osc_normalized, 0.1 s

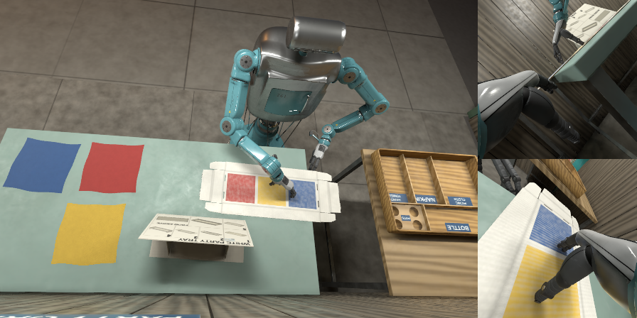R 529 5 816, 6 -1 -100, 42 91 1, 96, tips 16 -12 123, 21 105 124, 4 107 125. L 359 207 749, 51 -21 -83, -77 31 -55, 96, tips 15 12 123, 21 -106 124, 4 -105 126. Base. Camera 960 -376 2076, -42 11 -90, 0 99 13

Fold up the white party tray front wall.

[-0.002, 0.000, -0.001, 0.000, 0.000, 0.000, -1.00, 0.000, 0.000, 0.000, 0.000, 0.000, 0.000, 0.000, 0.000, 0.000, 0.010, -0.003, 0.002, 0.000, 0.000, 0.000, -1.00, 0.000, 0.000, 0.000, 0.000, 0.000, 0.000, 0.000, 0.000, 0.000, 0.000, 0.000, 0.000]
